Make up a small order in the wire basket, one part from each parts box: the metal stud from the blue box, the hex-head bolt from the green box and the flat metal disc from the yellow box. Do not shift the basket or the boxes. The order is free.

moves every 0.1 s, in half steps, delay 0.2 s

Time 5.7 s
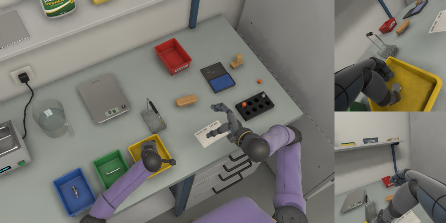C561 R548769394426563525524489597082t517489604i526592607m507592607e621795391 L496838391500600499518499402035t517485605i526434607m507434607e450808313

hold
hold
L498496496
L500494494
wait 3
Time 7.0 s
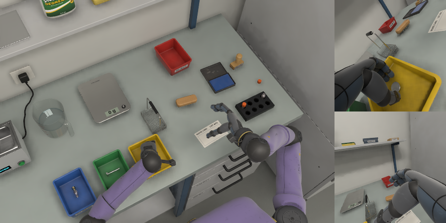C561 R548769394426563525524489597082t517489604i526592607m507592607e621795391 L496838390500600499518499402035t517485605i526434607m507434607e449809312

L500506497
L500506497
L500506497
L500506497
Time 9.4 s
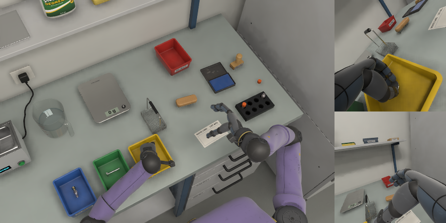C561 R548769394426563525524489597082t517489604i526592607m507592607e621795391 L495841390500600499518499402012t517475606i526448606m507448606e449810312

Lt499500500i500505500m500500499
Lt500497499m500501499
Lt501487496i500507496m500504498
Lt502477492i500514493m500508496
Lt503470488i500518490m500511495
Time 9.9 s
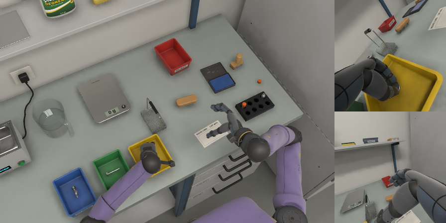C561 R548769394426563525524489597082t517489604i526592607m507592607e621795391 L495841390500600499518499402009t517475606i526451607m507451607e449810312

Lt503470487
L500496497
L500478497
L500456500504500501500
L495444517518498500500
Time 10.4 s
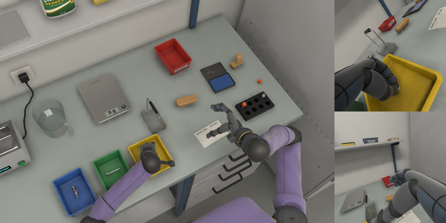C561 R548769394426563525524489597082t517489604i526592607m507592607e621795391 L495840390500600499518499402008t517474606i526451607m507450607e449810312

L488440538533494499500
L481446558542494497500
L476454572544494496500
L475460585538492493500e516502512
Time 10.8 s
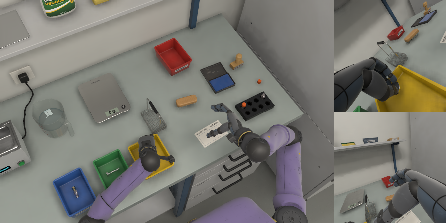C561 R548769394426563525524489597082t517489604i526592607m507592607e621795391 L494828397500599516521516403008t517474606i526450607m507450607e449807312

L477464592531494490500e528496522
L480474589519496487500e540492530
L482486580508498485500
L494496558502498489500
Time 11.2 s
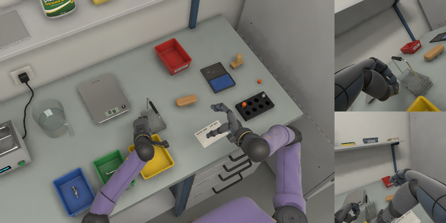C561 R548769394426563525524489597082t517489604i526592607m507592607e621795391 L488821417505592540527537411008t517474606i526450607m507450607e452807315

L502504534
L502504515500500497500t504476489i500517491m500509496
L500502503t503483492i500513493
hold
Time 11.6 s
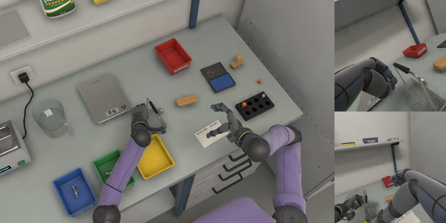C561 R548769394426563525524489597082t517489604i526592607m507592607e621795391 L487821429510590541530537412000t517461602i526457604m507457604e461805321

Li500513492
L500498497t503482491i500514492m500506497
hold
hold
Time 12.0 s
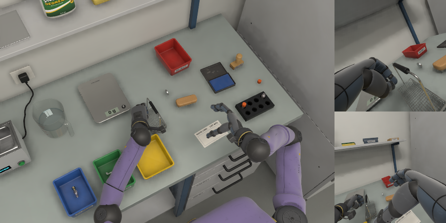C561 R548769394426563525524489597082t517489604i526592607m507592607e621795391 L487821429511591541530536412000t517461603i526457605m507457605e462805321

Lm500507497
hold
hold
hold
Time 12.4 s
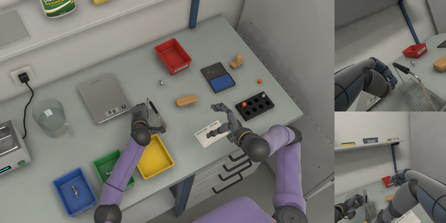C561 R548769394426563525524489597082t517489604i526592607m507592607e621795391 L487821429511591541530536412000t517461603i526457605m507457605e462805321

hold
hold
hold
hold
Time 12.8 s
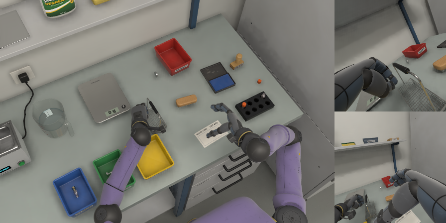C561 R548769394426563525524489597082t517489604i526592607m507592607e621795391 L487821429511591541530536412000t517461603i526458605m507458605e462805321

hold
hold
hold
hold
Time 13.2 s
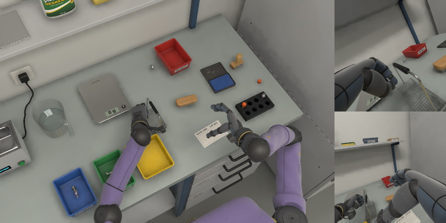C561 R548769394426563525524489597082t517489604i526592607m507592607e621795391 L487821429511591541530536412000t517461603i526458605m507458605e462805321

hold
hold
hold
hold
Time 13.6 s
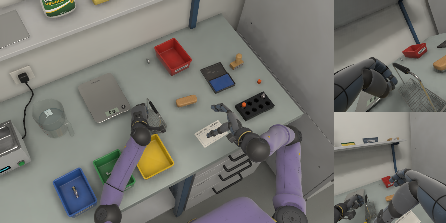C561 R548769394426563525524489597082t517489604i526592607m507592607e621795391 L487821429511591541530536412000t517461603i526458605m507458605e462805321

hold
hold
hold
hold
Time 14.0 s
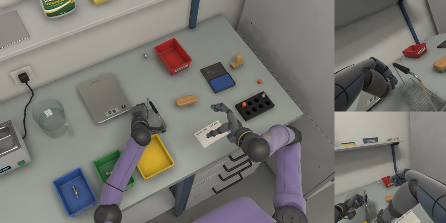C561 R548769394426563525524489597082t517489604i526592607m507592607e621795391 L487821429511591541530536412000t517461603i526458605m507458605e462805321

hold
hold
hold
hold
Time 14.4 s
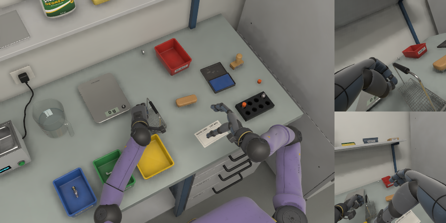C561 R548769394426563525524489597082t517489604i526592607m507592607e621795391 L487821429511591541530536412000t517461603i526458605m507458605e462805321

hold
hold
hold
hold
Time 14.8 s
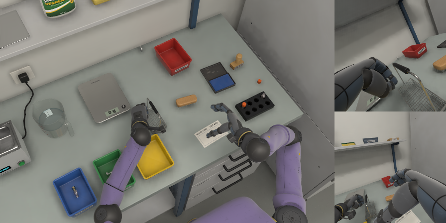C561 R548769394426563525524489597082t517489604i526592607m507592607e621795391 L487821429511591541530536412000t517461603i526458605m507458605e462805321

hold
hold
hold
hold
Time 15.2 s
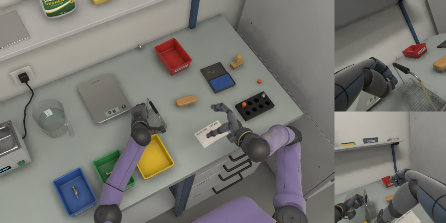C561 R548769394426563525524489597082t517489604i526592607m507592607e621795391 L487821429511591541530536412000t517461603i526458605m507458605e462805321

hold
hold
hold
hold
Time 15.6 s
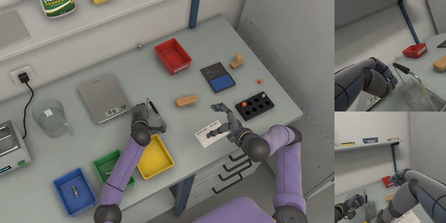C561 R548769394426563525524489597082t517489604i526592607m507592607e621795391 L487821429511591541530536412000t517461603i526458605m507458605e462805321

L498496493
L486498477502498504500t502488495i500508495m500501499
L469500457503494508500t500511503i500487502m500488502
L451498435505490512500t500534504i500465503m500464503
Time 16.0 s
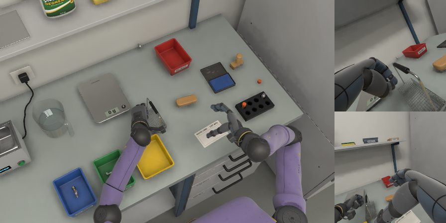C561 R548769394426563525524489597082t517489604i526592607m507592607e621795391 L487821428511590541530537412000t517461603i526458605m507458605e461805321

L438498419507488514500t500537503i500461501m500460501
L432496408504488514500t500533500e424512435
L429496405500488516500t500519498i500486498e429504432
L426492405497488513500i500495499e436498430
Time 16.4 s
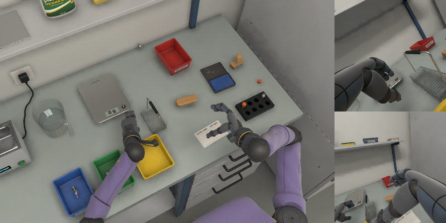C561 R548769394426563525523489597082t517489604i526592607m507592607e621795391 L475821414499589545533543416051t517491607i526424608m507424608e449810312

L428492404494488510500e443494428
L426492405489488506500e447488427
L425494407483488501500
L423494406479490497500
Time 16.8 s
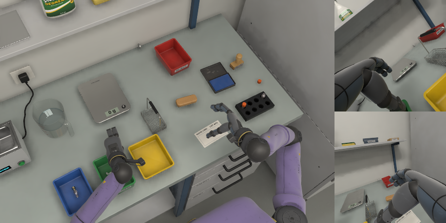C561 R548769394426563525523489597082t517489604i526592607m507592607e621795391 L459820393486590542537544418073t517504606i526415606m507415606e434810296

L425494407476492494500
L425496407472492489500
L425500410469494486500e474474426
L427508411471496485500e480476426
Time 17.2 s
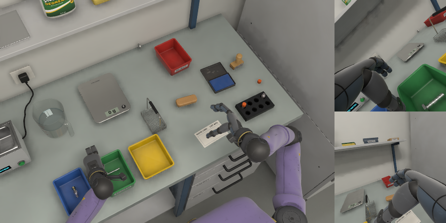C561 R547769394426563525523489597082t517489604i526592607m507592607e621795391 L442820373487596526544529415074t517505605i526415606m507415606e424806279

L430520416472496483500
L451542441477496487500
L476558470485498492500
L492554488493500496500
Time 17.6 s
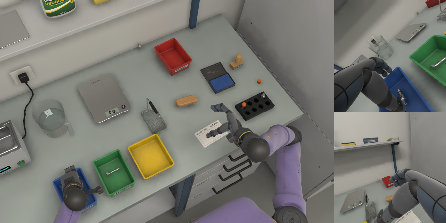C561 R547769394426563525523489597082t517489604i526592607m507592607e621795391 L427824354497600505549506413074t517505605i526415606m507415606e419802262

L500538494
L501518499
L503504500
L503500500
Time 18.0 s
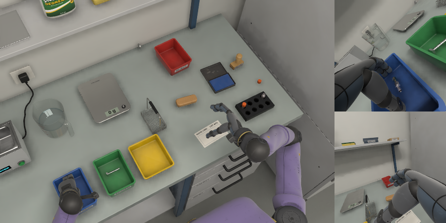C561 R547769394426563525523489597082t517489604i526592607m507592607e621795391 L425835351500600500549500413074t517505605i526415606m507415606e419805258

hold
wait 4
L503496500
hold
hold
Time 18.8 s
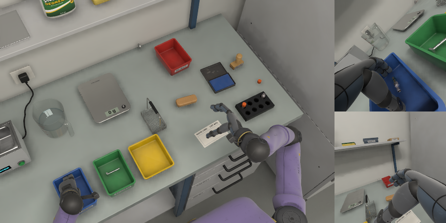C561 R547769394426563525523489597082t517489604i526592607m507592607e621795391 L425835351500600500549500413074t517505605i526415606m507415606e419805258

hold
L501500499t500504499i500496500m500496500
L501502499
L501504499
L501504499
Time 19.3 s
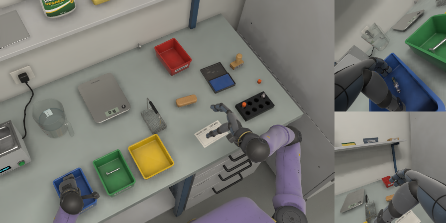C561 R547769394426563525524489597082t517489604i526592607m507592607e621795391 L425835352500600500549500413077t517506605i526414606m507414606e419806258

L501506499t500501500
L501506499
L501504499
L501506499
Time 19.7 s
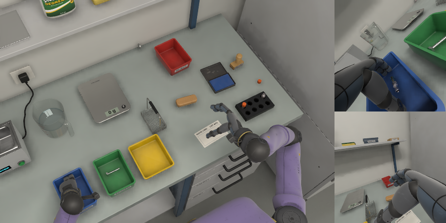C561 R547769394426563525524489597082t517489604i526592607m507592607e621795391 L425837352500600500549500413082t517509605i526412606m507412606e420806258

L501508499
L501508499
L501506499
L501508499
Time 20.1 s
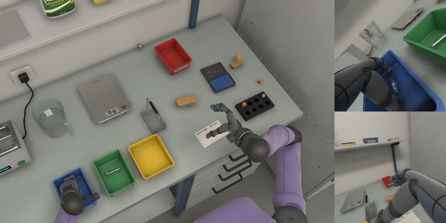C561 R547769394426563525524489597082t517489604i526592607m507592607e621795391 L425839352500600500549500413082t517509605i526412606m507412606e420807258

L501508499
L501508499
L501506499
L501506499
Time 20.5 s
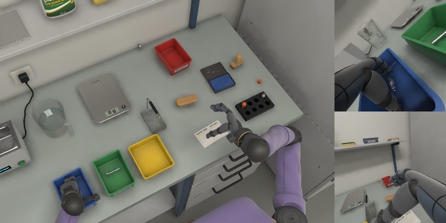C561 R547769394426563525523489597082t517489604i526592607m507592607e621795391 L425841352500600500549500413082t517509605i526412606m507412606e420808258

L503508497
L501496499i500499500
L501496499
hold
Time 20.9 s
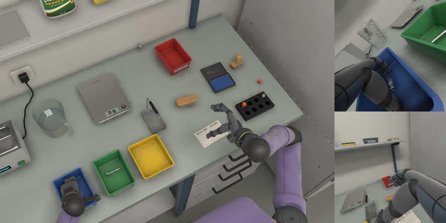C561 R548769394426563525523489597082t517489604i526592607m507592607e621795391 L425842352500600501549501413082t517509605i526411606m507411606e420808257

hold
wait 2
L503494497t500492501i500505500m500505500
L503492497
Lt500493501i500505500m500505500
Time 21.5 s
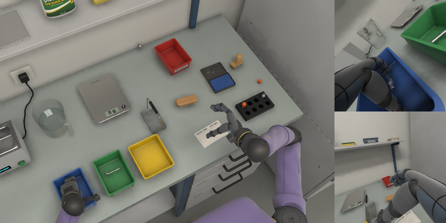C561 R547769394426563525524489597082t517489604i526592607m507592607e621795391 L425842352500600500549500413082t517509605i526411606m507411606e420808258

Lt500495500i500505500m500505500
Lt500496500i500505500m500505500
Lt500496500i500505500m500505500
Lt500495500i500505500m500505500
